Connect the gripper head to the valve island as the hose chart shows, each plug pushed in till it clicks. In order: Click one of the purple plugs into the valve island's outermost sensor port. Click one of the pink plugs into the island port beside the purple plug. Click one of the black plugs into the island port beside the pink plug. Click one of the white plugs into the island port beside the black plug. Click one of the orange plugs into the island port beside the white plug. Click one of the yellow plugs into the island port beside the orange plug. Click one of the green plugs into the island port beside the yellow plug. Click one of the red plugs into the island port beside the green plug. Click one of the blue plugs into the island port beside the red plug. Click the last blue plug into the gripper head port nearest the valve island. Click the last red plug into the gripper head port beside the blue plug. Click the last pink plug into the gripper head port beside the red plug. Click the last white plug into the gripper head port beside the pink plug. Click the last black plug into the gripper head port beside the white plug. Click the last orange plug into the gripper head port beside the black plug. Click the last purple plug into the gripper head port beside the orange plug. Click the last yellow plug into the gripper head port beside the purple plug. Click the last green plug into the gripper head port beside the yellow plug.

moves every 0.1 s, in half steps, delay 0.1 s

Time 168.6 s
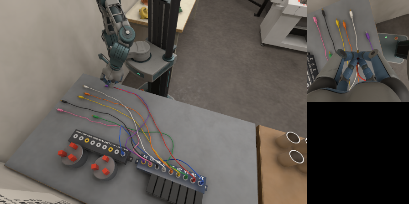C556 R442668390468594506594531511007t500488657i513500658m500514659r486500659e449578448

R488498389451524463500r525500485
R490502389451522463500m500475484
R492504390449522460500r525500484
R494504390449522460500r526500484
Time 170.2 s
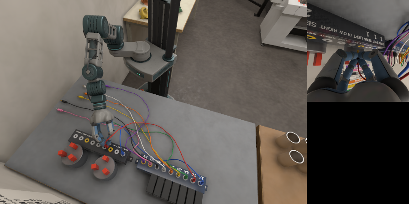C556 R451679311517557420578443475007t500488657i513500658m500514658r486500658e440599420

R540506488m500470480
R529504492r531500480
R517500494m500470479r531500479
R508500497
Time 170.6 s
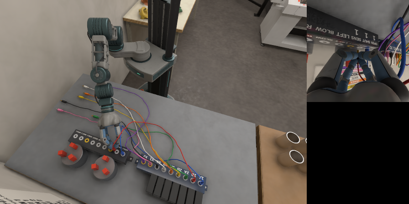C556 R458681308516558420579443475007t500488657i513500658m500514658r486500658e444600418

R504500499m500469479r532500479
R502500500m500469478r532500478
hold
Rm500468478
Rm500468477r533500477
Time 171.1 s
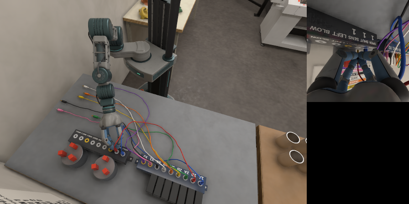C556 R459681308516557420579443475007t500488657i513500658m500514658r486500658e444600418

hold
Rm500467477
R500502500r534500476
R498508500498500498500m500467476
R498510500499500496500m500466476
R498508502500500498500r535500475
R500504502m500466475
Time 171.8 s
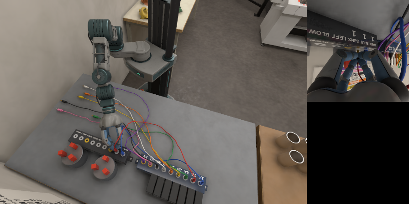C556 R459682308517557420578442476007t500488657i513500658m500514658r486500658e443601417

R500506500
R500506500m500465474r536500474
R500506500
hold
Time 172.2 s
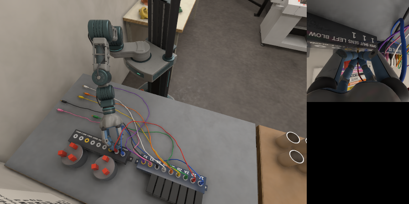C556 R459683308517557420578442476007t500488657i513500658m500514658r486500658e443601417

Rm500464473r537500473
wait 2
R500508500r537500472
R500512500m500463472r538500472
R500518502
